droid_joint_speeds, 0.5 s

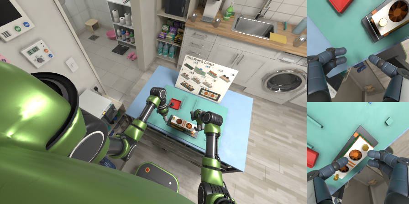R joints -14 4 93 22 -63 146, 528 -68 118, 0 0 -100, -71 -71 0, 41, tips 0 -30 131, 12 29 132, -12 29 132. L joints -2 5 94 30 -112 58, 490 163 121, 18 5 -98, -63 -76 -15, 48, tips 0 33 133, 12 -33 135, -12 -33 135. Torso joints 825. Base. Camera 94 32 956, 47 24 -85, 46 -89 0

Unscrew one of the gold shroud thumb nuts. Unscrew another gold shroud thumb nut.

[-0.02, -0.04, 0.04, -0.20, 0.08, 0.32, 0.81, 0.000, 0.011, -0.005, 0.000, -0.007, -0.002, 0.000, -0.007, -0.002, -0.19, 0.33, -0.49, 0.13, 0.03, 0.21, 0.82, 0.000, -0.018, -0.012, 0.000, 0.019, -0.015, 0.000, 0.019, -0.015, 0.000, 0.000, 0.000, 0.000]
